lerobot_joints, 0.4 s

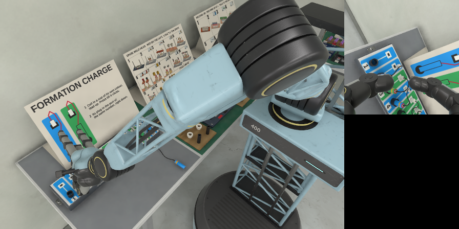R joints -9 49 -36 113 83 -13 12, 689 -390 171, 24 -69 -69, -39 -71 58, 23, tips 0 -24 158, 30 125 157, 0 22 160, -30 125 157. Torso joints 579. Base. Camera 779 184 915, -48 -52 -70, -74 67 1
{"j1.pos": -8.8, "j2.pos": 48.5, "j3.pos": -35.9, "j4.pos": 113.3, "j5.pos": 82.5, "j6.pos": -13.3, "j7.pos": 12.1, "grip.pos": 15, "thumb_x.pos": 0.0, "thumb_y.pos": -24.1, "thumb_z.pos": 158.2, "index_x.pos": 30.3, "index_y.pos": 124.6, "index_z.pos": 157.2, "middle_x.pos": 0.0, "middle_y.pos": 21.8, "middle_z.pos": 160.5, "ring_x.pos": -30.3, "ring_y.pos": 125.0, "ring_z.pos": 156.7, "t1.pos": 579.1, "forward.pos": 0.0, "left.pos": 0.0, "turn_left.pos": 0.0}

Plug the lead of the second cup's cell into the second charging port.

{"j1.pos": -0.3, "j2.pos": 44.3, "j3.pos": -31.9, "j4.pos": 112.7, "j5.pos": 65.5, "j6.pos": -4.5, "j7.pos": 7.3, "grip.pos": 15, "thumb_x.pos": 0.0, "thumb_y.pos": -24.5, "thumb_z.pos": 158.2, "index_x.pos": 30.3, "index_y.pos": 124.3, "index_z.pos": 157.7, "middle_x.pos": 0.0, "middle_y.pos": 21.8, "middle_z.pos": 160.4, "ring_x.pos": -30.3, "ring_y.pos": 124.8, "ring_z.pos": 156.4, "t1.pos": 579.2, "forward.pos": 0.2, "left.pos": 0.0, "turn_left.pos": 0.0}
